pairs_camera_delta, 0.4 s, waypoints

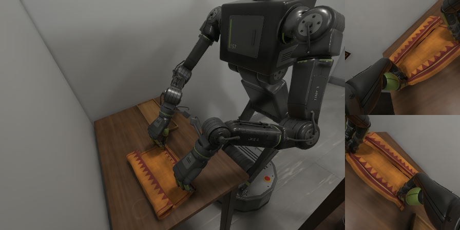R -44 134 705, 14 79 60, -78 46 -43, 0, tips 15 45 124, 22 49 125, 4 46 125, -12 47 122, -28 49 110. L 49 228 558, 15 79 60, 91 -34 23, 0, tips 15 -39 126, 22 -51 126, 4 -49 125, -12 -46 122, -28 -49 109. Base. Camera 549, -14 -79 -60

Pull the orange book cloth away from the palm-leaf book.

R: position x=-16 y=-16 z=-20 thumb thumb_x=+1 thumb_y=+9 thumb_z=-3 index index_x=-1 index_y=-7 index_z=-2 middle middle_x=+0 middle_y=-2 middle_z=-1 ring ring_x=+0 ring_y=+0 ring_z=+0 little little_x=+0 little_y=+0 little_z=+0 | L: position x=-14 y=-16 z=-21 grip=+1 thumb thumb_x=+1 thumb_y=-16 thumb_z=-6 index index_x=-1 index_y=+9 index_z=-3 middle middle_x=+0 middle_y=+2 middle_z=-1 ring ring_x=+0 ring_y=+0 ring_z=+0 little little_x=+0 little_y=+0 little_z=+0 | base forward=+0 left=+0 turn_left=+0.0
